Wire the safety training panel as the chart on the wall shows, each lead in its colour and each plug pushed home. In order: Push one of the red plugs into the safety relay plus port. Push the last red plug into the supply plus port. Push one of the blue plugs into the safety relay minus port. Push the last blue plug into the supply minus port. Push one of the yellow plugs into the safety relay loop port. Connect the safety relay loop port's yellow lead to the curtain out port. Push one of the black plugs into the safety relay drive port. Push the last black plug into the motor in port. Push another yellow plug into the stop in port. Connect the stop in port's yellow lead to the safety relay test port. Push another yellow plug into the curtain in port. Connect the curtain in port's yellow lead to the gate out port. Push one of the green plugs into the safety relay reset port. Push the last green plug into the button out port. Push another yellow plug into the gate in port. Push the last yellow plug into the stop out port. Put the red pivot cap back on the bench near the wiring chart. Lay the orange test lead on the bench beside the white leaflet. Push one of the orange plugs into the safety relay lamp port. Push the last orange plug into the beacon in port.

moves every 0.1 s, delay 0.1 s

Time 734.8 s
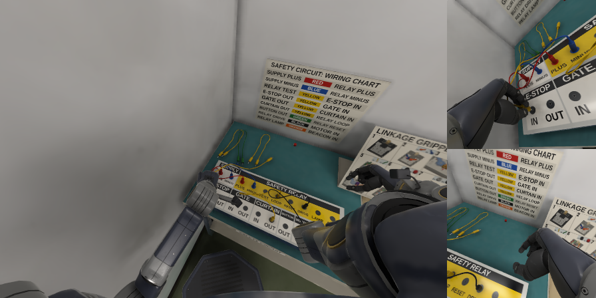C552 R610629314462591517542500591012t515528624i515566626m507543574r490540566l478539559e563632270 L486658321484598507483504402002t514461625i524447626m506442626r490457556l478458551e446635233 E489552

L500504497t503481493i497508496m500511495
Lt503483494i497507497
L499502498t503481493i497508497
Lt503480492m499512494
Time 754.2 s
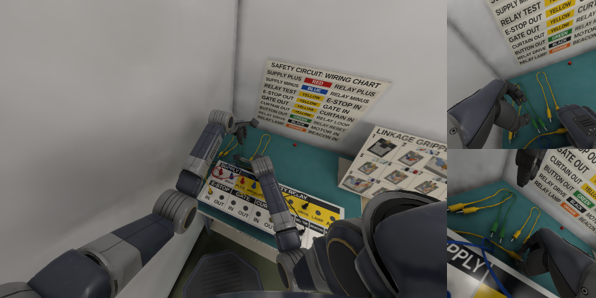C552 R537674355491600504538500592001t515534625i516557626m506544570r490540562l479540556e550635253 L522640374525597493474500403025t515473624i524434625m506433625r490460566l478461559e469610284 E489552

R505476497504500507500
R508469496506501513500t501512497m500500497r500501497l500501498
R512469494507501516500 L508496491499502497500
R516472493507501516500m500500497r500501498l500501498 L519493482498505494500
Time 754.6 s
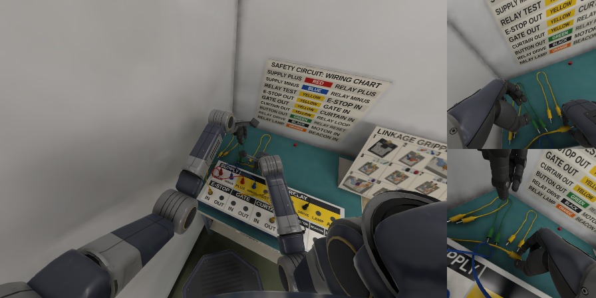C552 R539666354481598508539500592001t515535625i516557626m507544567r490540559l478540553e550635249 L522640373525597493474500403025t515473624i524434625m506433625r490460566l478461559e469610283 E489552

R518475493507501517500 L528491475498505494500
R521479493508501517500 L534489471498504495500
R523483492508501517500m500501499r500501499l500501499 L537488469498504495500
R525486491507501517500 L538487468499503495500
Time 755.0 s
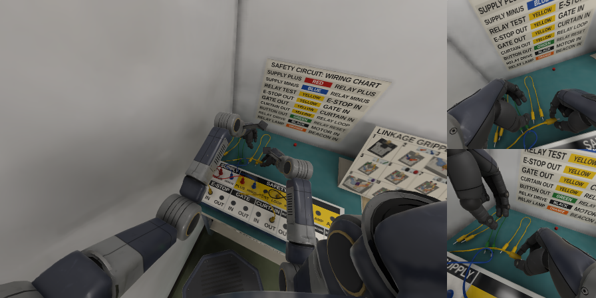C552 R548654352454586521540499592000t515537625i517556626m507544564r490541557l478541552e547634243 L536636362533594488467499406025t515473624i524434625m506433625r490460566l478461559e473612279 E489552

R526489491507501517500r500502499 L536488469499503496500
R527493490507500517500 L534489471498504496500
R525496491507500515500t500502501i500499501m500499511r500498510l501497509 L527492476498504495500
R513498495504501509500 L513496488
